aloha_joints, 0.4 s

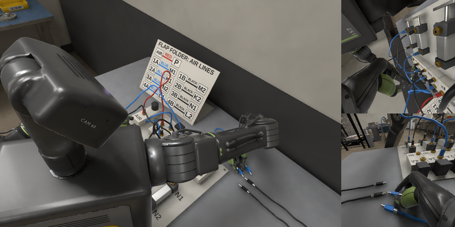R joints 49 74 -91 52 -60 104 68, 169 -559 5, -66 -7 -74, -10 99 0, 0, tips 15 35 124, 16 57 125, 7 44 67, -9 40 59, -20 40 54. L joints 51 19 -60 97 -63 65 39, 357 -131 189, 15 -93 -34, 99 16 1, 11, tips 15 -28 124, 15 -66 125, 6 -43 74, -10 -40 66, -21 -39 60. Torso joints 461. Base. Camera -228 -118 826, 68 -19 -71, -22 -97 6
[0.885, 0.337, -1.047, 1.686, -1.103, 1.136, 0.674, 0.12, 0.015, -0.028, 0.124, 0.015, -0.066, 0.125, 0.006, -0.043, 0.074, -0.010, -0.040, 0.066, -0.021, -0.039, 0.060, 0.856, 1.287, -1.584, 0.905, -1.046, 1.817, 1.184, 0.00, 0.015, 0.035, 0.124, 0.016, 0.057, 0.125, 0.007, 0.044, 0.067, -0.009, 0.040, 0.059, -0.020, 0.040, 0.054, 0.461, 0.000, 0.000, 0.000]

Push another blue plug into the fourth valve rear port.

[0.885, 0.337, -1.047, 1.688, -1.103, 1.136, 0.674, 0.12, 0.015, -0.028, 0.124, 0.015, -0.065, 0.125, 0.006, -0.044, 0.074, -0.010, -0.040, 0.066, -0.021, -0.039, 0.060, 0.886, 1.334, -1.570, 0.973, -1.055, 1.840, 1.222, 0.00, 0.019, 0.066, 0.109, 0.022, 0.027, 0.109, 0.007, 0.045, 0.063, -0.009, 0.041, 0.057, -0.021, 0.041, 0.052, 0.461, 0.000, 0.000, 0.000]
